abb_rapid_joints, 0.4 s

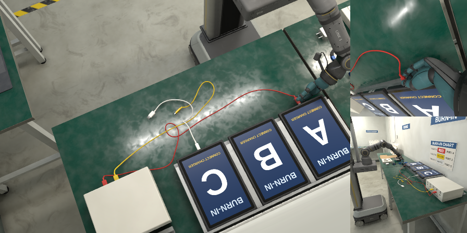R joints 1 61 16 75 -74 67 -48, 571 -94 827, 21 -98 -7, 3 8 -100, 1, tips 13 33 104, 22 45 105, 6 46 105. Torso joints 514. Base. Camera 877 -634 2081, -33 7 -94, 40 91 -7
MoveAbsJ [0.7,60.7,15.8,74.8,-73.6,67.3,-48.3], vmax, fine, tool0;
g_MoveTo 0.7;
Set_thumb [12.6,32.5,104.2];
Set_index [21.8,45.2,105.4];
Set_middle [5.7,46.4,105.3];
Set_torso [514.1];
Set_base [0.0,0.0,0.0];

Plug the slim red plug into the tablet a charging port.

MoveAbsJ [0.4,61.8,16.0,72.1,-73.0,68.1,-50.0], vmax, fine, tool0;
g_MoveTo 0.0;
Set_thumb [17.0,59.4,90.3];
Set_index [17.3,33.4,99.4];
Set_middle [4.1,33.1,97.9];
Set_base [-0.2,0.0,0.0];
